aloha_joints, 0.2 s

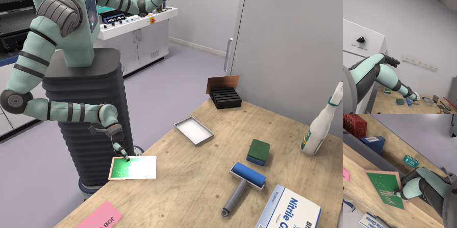R joints -34 40 -13 114 -7 -77 -60, 204 -518 0, 53 -85 0, 0 0 -100, 0, tips 13 33 104, 19 41 105, 2 42 105. L joints 55 35 -16 91 127 -56 38, 501 39 494, -31 -93 -20, -83 37 -41, 81, tips 13 10 103, 18 -89 104, 3 -89 105. Torso joints 400. Camera 304 -1065 635, 8 78 -62, 99 -10 0
[0.951, 0.616, -0.282, 1.590, 2.208, -0.971, 0.657, 1.00, 0.013, 0.010, 0.103, 0.018, -0.089, 0.104, 0.003, -0.089, 0.105, -0.589, 0.704, -0.224, 1.990, -0.126, -1.345, -1.054, 0.00, 0.013, 0.033, 0.104, 0.019, 0.041, 0.105, 0.002, 0.042, 0.105, 0.400]

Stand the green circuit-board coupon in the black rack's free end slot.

[0.951, 0.616, -0.282, 1.590, 2.208, -0.971, 0.657, 1.00, 0.013, 0.010, 0.103, 0.018, -0.089, 0.104, 0.003, -0.089, 0.105, -0.607, 0.715, -0.201, 2.039, -0.092, -1.372, -1.071, 0.00, 0.016, 0.055, 0.093, 0.016, 0.028, 0.099, 0.004, 0.035, 0.101, 0.400]
